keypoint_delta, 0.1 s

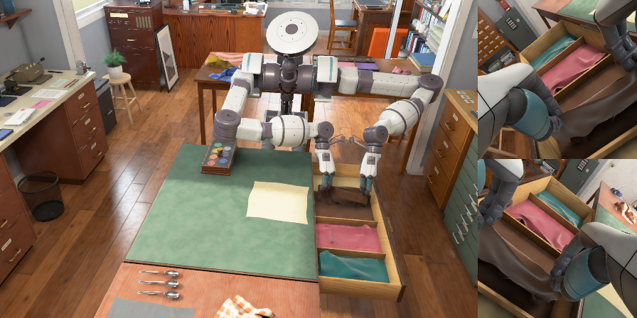R 396 1050 1377, -1 100 -3, -3 -3 -100, 0, tips 21 52 152, 28 70 154, 7 66 153. L 563 1048 1351, -1 100 -3, 24 3 97, 0, tips 17 -55 150, 26 -69 154, 4 -69 154. Base. Camera 1849, 0 55 84, 100 0 0

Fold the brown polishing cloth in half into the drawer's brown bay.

R499504496501500500501500500t505533484i501476489m500491495 L500509496501500500500500500t509471486i504524489m502511495 B500500500
